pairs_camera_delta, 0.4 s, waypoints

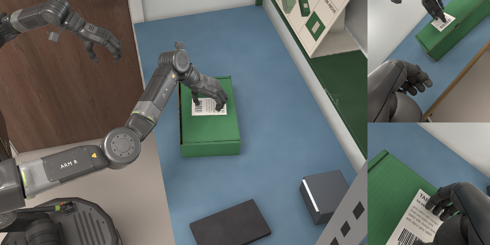R 77 -67 1259, 1 62 78, 100 -3 2, 52, tips 15 16 124, 21 84 125, 3 83 125, -13 78 121, -28 80 109. L -268 -220 1318, 18 63 76, -97 1 23, 60, tips 15 -9 125, 21 -84 126, 4 -84 125, -13 -85 122, -27 -87 109. Base. Camera 1036, -4 -62 -78

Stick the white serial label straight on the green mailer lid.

R: position x=+8 y=+6 z=+8 rotation rx=+0.3 ry=+1.6 rz=-1.3 grip=-2 thumb thumb_x=+0 thumb_y=-1 thumb_z=+0 index index_x=+0 index_y=-2 index_z=+0 middle middle_x=+0 middle_y=-2 middle_z=+0 little little_x=+0 little_y=+0 little_z=+0 | L: position x=+0 y=+0 z=+0 rotation rx=+0.1 ry=+0.0 rz=+0.0 grip=+1 thumb thumb_x=+0 thumb_y=+0 thumb_z=+0 index index_x=+0 index_y=+0 index_z=+0 middle middle_x=+0 middle_y=+0 middle_z=+0 ring ring_x=+0 ring_y=+0 ring_z=+0 | base forward=+0 left=+0 turn_left=+0.0
